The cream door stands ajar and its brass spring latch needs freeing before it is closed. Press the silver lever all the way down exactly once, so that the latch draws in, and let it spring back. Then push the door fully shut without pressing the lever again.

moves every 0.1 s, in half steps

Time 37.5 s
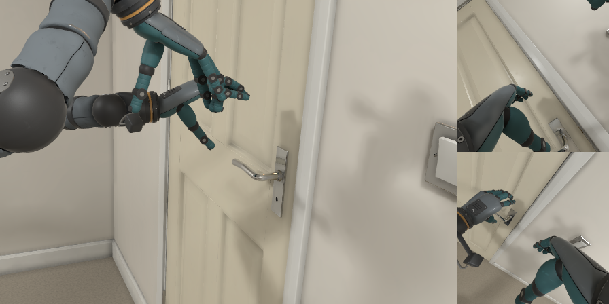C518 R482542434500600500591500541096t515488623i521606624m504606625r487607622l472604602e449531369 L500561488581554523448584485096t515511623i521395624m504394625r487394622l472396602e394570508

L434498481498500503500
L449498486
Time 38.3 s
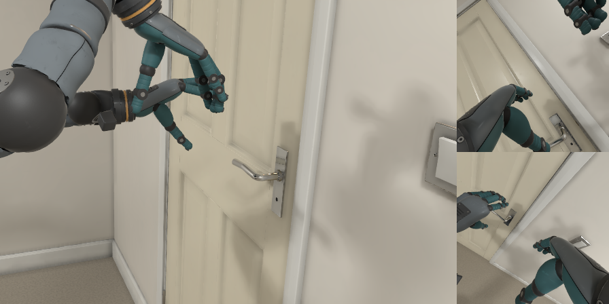C518 R482542434500600500591500541096t515488623i521606624m504606625r487607622l472604602e449531369 L492561486580556522447583484096t515511623i521395624m504394625r487394622l472396602e389571512

L496496500
hold
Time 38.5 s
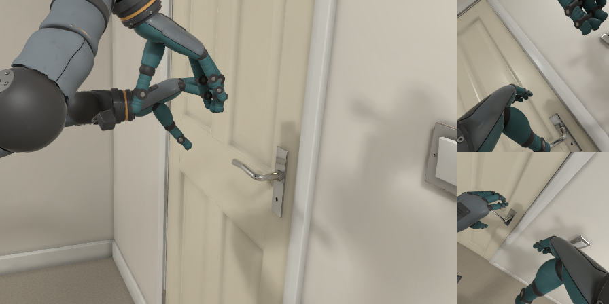C518 R482542434500600500591500541096t515488623i521606624m504606625r487607622l472604602e449531369 L492561486580555522447583484096t515511623i521395624m504394625r487394622l472396602e388571513

hold
hold
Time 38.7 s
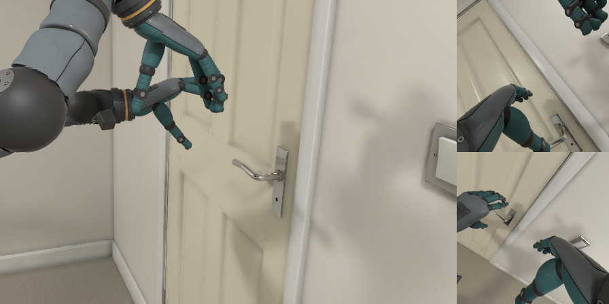C518 R482542434500600500591500541096t515488623i521606624m504606625r487607622l472604602e449531369 L492561486580555522447583484096t515511623i521395624m504394625r487394622l472396602e388571513

hold
hold
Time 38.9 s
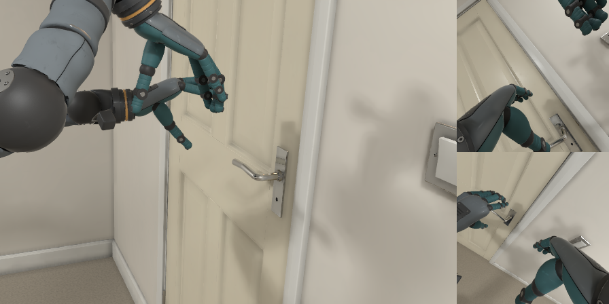C518 R482542434500600500591500541096t515488623i521606624m504606625r487607622l472604602e449531369 L492561486580555522447583484096t515511623i521395624m504394625r487394622l472396602e388571513

hold
hold
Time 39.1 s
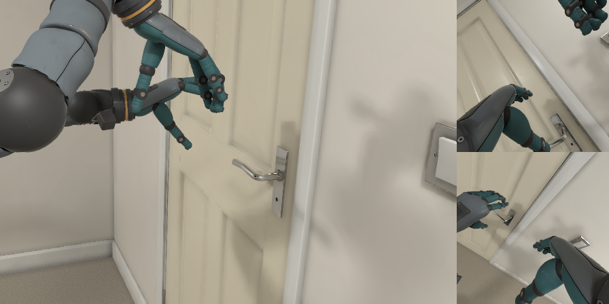C518 R482542434500600500591500541096t515488623i521606624m504606625r487607622l472604602e449531369 L492561486580555522447583484096t515511623i521395624m504394625r487394622l472396602e388571513

hold
hold
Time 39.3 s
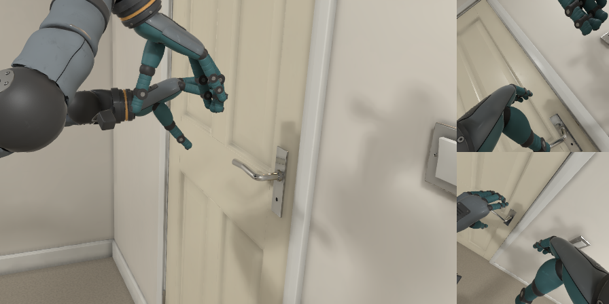C518 R482542434500600500591500541096t515488623i521606624m504606625r487607622l472604602e449531369 L492561486580555522447583484096t515511623i521395624m504394625r487394622l472396602e388571513

done
